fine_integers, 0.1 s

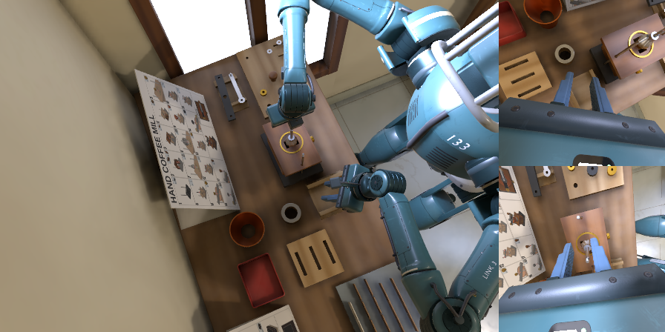R 397 -209 227, 0 -23 -97, -100 1 0, 30. L 371 9 173, 44 -33 -83, -60 -80 0, 30. Base. Camera 576 215 1241, -3 -31 -95, -93 37 -9
39714,-20856,22672,20918,-21046,2505,2994,37069,874,17311,26985,-8951,8167,2952,0,0,0

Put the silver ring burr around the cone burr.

41238,-24152,23313,21048,-21307,2042,2994,37931,795,16703,27477,-7851,8363,3302,1,-20,-1
